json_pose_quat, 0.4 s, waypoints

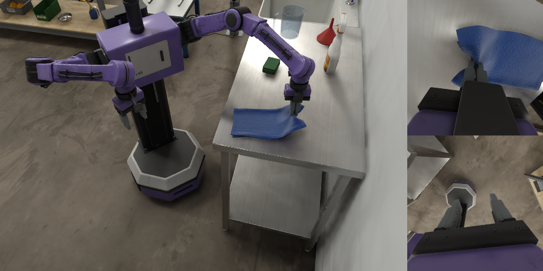R 487 -193 1122, 0 0 -100, 27 -96 0, 62. L 652 409 980, 12 -7 -99, -56 -83 -1, 8. Camera 1306 -314 1951, -58 27 -77, 48 88 -5
{"right": {"position": [0.487, -0.193, 1.122], "rotation": [0.000, 0.991, 0.135, 0.000], "gripper": 0.062}, "left": {"position": [0.652, 0.409, 0.980], "rotation": [0.017, 0.954, -0.291, 0.070], "gripper": 0.008}}

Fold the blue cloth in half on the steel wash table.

{"left": {"position": [0.635, 0.384, 1.039], "rotation": [0.019, 0.954, -0.291, 0.069], "gripper": 0.006}}
